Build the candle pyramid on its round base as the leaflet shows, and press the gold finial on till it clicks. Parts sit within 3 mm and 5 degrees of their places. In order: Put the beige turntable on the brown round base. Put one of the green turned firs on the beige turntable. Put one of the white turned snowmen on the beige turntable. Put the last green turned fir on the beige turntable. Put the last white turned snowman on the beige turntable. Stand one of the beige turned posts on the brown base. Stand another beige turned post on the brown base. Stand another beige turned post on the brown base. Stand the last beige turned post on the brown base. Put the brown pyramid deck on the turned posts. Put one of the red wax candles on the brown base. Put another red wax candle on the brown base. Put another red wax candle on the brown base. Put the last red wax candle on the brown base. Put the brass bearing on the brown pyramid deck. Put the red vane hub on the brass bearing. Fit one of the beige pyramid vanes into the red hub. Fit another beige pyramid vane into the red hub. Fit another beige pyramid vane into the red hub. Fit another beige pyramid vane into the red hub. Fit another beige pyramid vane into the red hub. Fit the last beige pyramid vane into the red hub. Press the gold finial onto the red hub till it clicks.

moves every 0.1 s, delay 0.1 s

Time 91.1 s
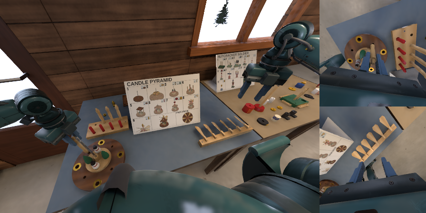C543 R589570336500600500595500470050e626541276 L413606307499600501523499597017e370546244 E483543

L500504501
L500504501
L500504500
L500505500
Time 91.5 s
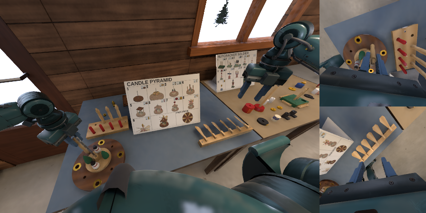C543 R589570336500600500595500470050e626541276 L413608308500600501523499597017e370547245 E483543

L500506500
L500507500
L500506500
hold
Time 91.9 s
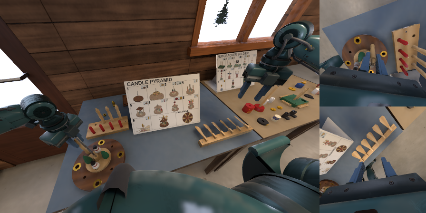C543 R589570336500600500595500470050e626541276 L413610308500600501523499597017e370548245 E483543

hold
L500501500500500500515
L500501500500500500513
hold
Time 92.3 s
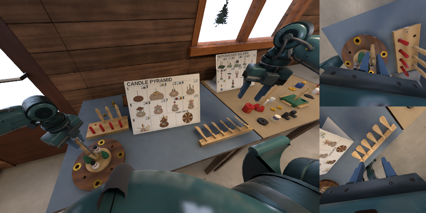C543 R589570336500600500595500470050e626541276 L413611308499600501523499597028e370548245 E483543

hold
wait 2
L500489500e500492501
L500477500500500500504
L500469502
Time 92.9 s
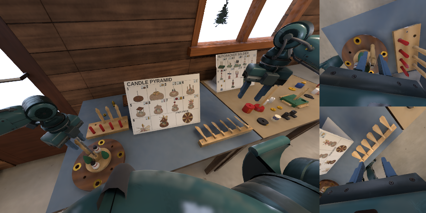C543 R589571336500600500595500470050e626541276 L413608308499600501523499597030e370546245 E483543

L500466507500499500500
L501468525500496500500
L501475542499494500500
L502483554499492500500
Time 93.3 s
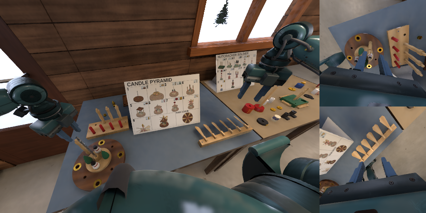C543 R589571336500600500595500470050e626541276 L413595315499600501519499598034e373542253 E483543

L501489559500490500500e526493545
L501494561500489500500e532494544
L501498560501489500500e536496544
L501508553501492500500
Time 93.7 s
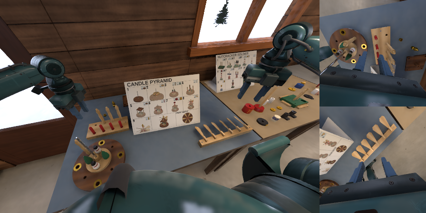C543 R589571336500600500595500470050e626541276 L414591339500600500505500600034e386540272 E483543

L500516543501494501500
L499521525
L499520510
L499514502501499500500
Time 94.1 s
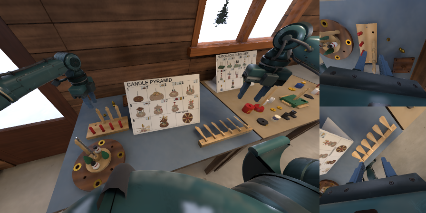C543 R589571336500600500595500470050e626541276 L414597353500600500497500600034e396543280 E483543

hold
hold
hold
L500506499
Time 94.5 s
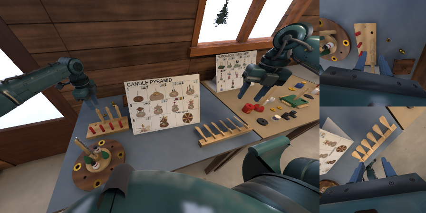C543 R589571336500600500595500470050e626541276 L414599354500600500497500600034e395544280 E483543

L501512499
L501520499
L501524500
L500523500
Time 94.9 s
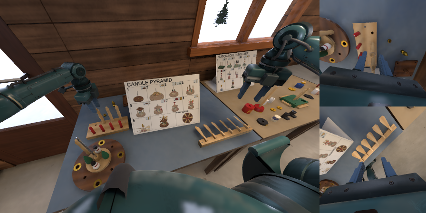C543 R589571336500600500595500470050e626541276 L414607353500600500497500600034e396548280 E483543

L500519500
L500511500
hold
hold
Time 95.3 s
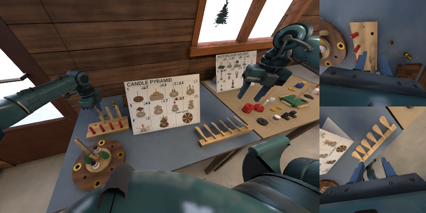C543 R589571336500600500595500470050e626541276 L414612353500600500497500600034e396550280 E483543

L500500500500500500481
hold
L500500500
hold
